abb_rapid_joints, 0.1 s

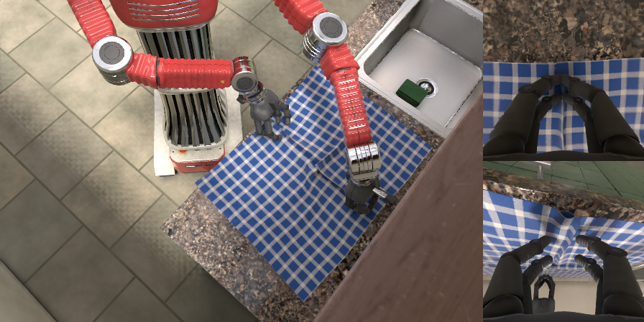R joints 80 -17 -96 70 61 -58 -52, 454 319 945, 28 44 -85, -84 54 0, 38, tips 18 -27 147, 18 27 146, -18 26 147, -18 -27 147. L joints 78 37 -76 33 -114 67 -50, 712 536 934, 28 23 -93, 64 -77 0, 0, tips 18 2 147, 18 -7 148, -18 -9 148, -18 6 147. Torso joints 490. Camera 950 166 1990, -35 3 -93, 8 100 0
T_ROB_R: MoveAbsJ [79.5,-17.4,-95.6,70.1,61.0,-58.1,-52.4], vmax, fine, tool0;
T_ROB_R: g_MoveTo 37.6;
T_ROB_R: Set_thumb [18.5,-26.7,146.6];
T_ROB_R: Set_index [18.4,26.9,146.4];
T_ROB_R: Set_middle [-18.4,26.5,146.7];
T_ROB_R: Set_ring [-18.4,-26.8,146.7];
T_ROB_L: MoveAbsJ [78.3,36.5,-76.5,33.3,-113.9,66.6,-50.5], vmax, fine, tool0;
T_ROB_L: g_MoveTo 0.0;
T_ROB_L: Set_thumb [18.1,2.3,147.3];
T_ROB_L: Set_index [18.4,-6.9,147.9];
T_ROB_L: Set_middle [-18.4,-9.2,147.7];
T_ROB_L: Set_ring [-18.4,6.5,147.3];
Set_torso [490.5];

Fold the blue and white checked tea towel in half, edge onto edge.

T_ROB_R: MoveAbsJ [79.3,-17.5,-95.7,69.7,60.9,-57.9,-52.6], vmax, fine, tool0;
T_ROB_R: g_MoveTo 38.1;
T_ROB_R: Set_thumb [18.6,-26.7,146.2];
T_ROB_R: Set_index [18.4,27.3,146.4];
T_ROB_R: Set_middle [-18.4,26.5,146.4];
T_ROB_R: Set_ring [-18.4,-26.2,146.3];
T_ROB_L: MoveAbsJ [78.1,36.3,-76.5,32.8,-113.9,66.4,-50.7], vmax, fine, tool0;
T_ROB_L: Set_thumb [18.1,-24.4,130.2];
T_ROB_L: Set_index [18.4,30.5,121.5];
T_ROB_L: Set_middle [-18.4,28.6,123.1];
T_ROB_L: Set_ring [-18.4,-30.3,122.2];
